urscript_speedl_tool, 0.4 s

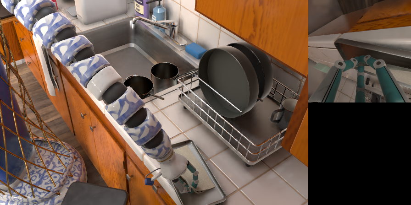R 116 935 621, 52 84 -17, 17 9 98, 1, tips 0 -5 147, 7 1 146, -8 9 146. Camera 964, 0 67 74, 100 0 0

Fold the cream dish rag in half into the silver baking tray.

speedl(in_tool([0.000, -0.002, -0.003, 0.00, 0.00, 0.00]), a=5)
rq_move(214)
set_thumb([0.000, 0.000, 0.000])
set_index([0.000, 0.000, 0.000])
set_middle([0.000, 0.000, 0.000])
